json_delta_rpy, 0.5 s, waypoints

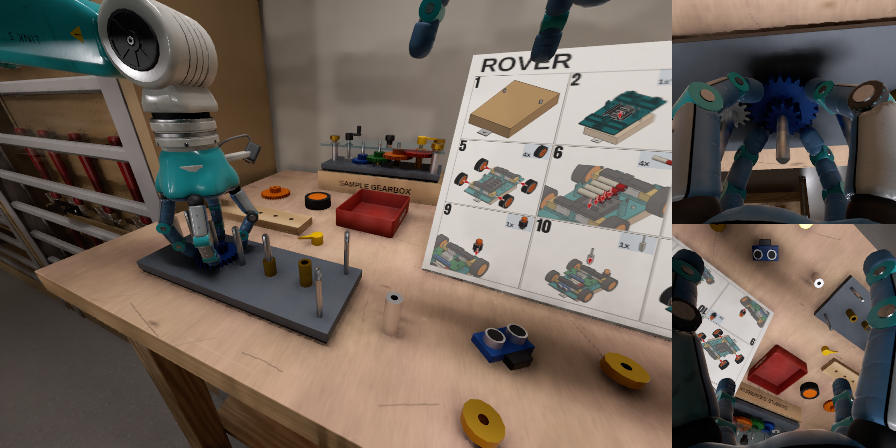R 354 32 246, 0 0 -100, 0 100 0, 126, tips 0 -73 123, 72 0 123, 0 72 123, -72 0 123. L 301 330 38, -1 0 -100, 76 -66 -1, 43, tips 0 29 123, 28 0 123, 0 -27 123, -27 0 123. Base. Head 32 27. Camera 155 49 208, 76 47 -45, 53 -85 0

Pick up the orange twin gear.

{"right": {"position": {"x": 0.1, "y": 0.0, "z": 0.0}}, "left": {"position": {"x": 0.6, "y": -0.4, "z": 25.8}, "thumb": {"thumb_x": 0.0, "thumb_y": -0.5, "thumb_z": 0.2}, "index": {"index_x": -0.6, "index_y": 0.0, "index_z": 0.1}, "middle": {"middle_x": 0.0, "middle_y": 0.1, "middle_z": -0.3}, "ring": {"ring_x": 0.3, "ring_y": 0.0, "ring_z": -0.2}}}
